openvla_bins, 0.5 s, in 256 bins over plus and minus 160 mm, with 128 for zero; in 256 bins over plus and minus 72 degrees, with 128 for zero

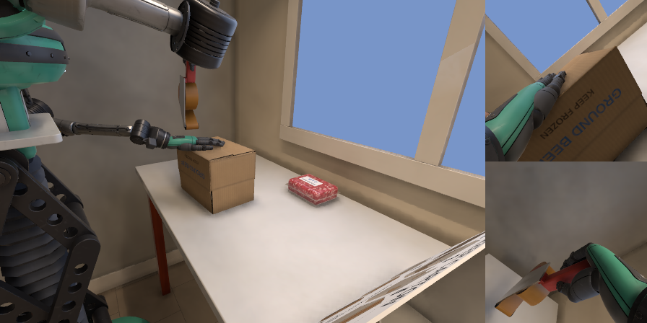R -189 -348 880, -8 70 71, -54 -63 56, 16, tips 16 31 124, 21 63 125, 4 62 125, -12 55 120, -28 60 109. L -147 7 862, 44 78 45, -83 54 -13, 29, tips 54 -104 74, 27 -143 97, 4 -153 102, -17 -145 97, -39 -123 85. Base. Camera 435, 1 -94 -34

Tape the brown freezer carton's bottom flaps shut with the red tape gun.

129 129 129 128 128 128 4 128 128 128 128 128 128 128 128 128 128 128 128 128 128 128 128 128 128 128 128 128 72 126 127 128 128 128 128 128 127 128 128 128 128 128 128 128 128 128 128
